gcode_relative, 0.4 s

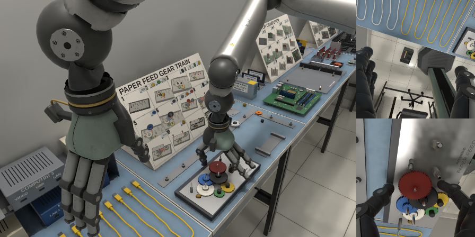R 444 -32 854, -2 0 -100, -100 -8 2, 70, tips 0 -45 145, 23 101 130, 0 43 146, -23 96 135. L 474 341 1120, 0 0 -100, 0 -100 0, 126, tips 0 76 145, 23 -74 147, 0 -74 147, -23 -74 147. Base. Camera 233 533 1426, 44 -71 -55, -87 -49 -5

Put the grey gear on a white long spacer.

T1 G91 G1 X2.7 Y-4.8 Z24.3 A0.0 B0.0 C0.2 S71.2
T1 M100 (index) 0.0 1.1 -0.4
T1 M100 (ring) 0.0 3.4 -2.7
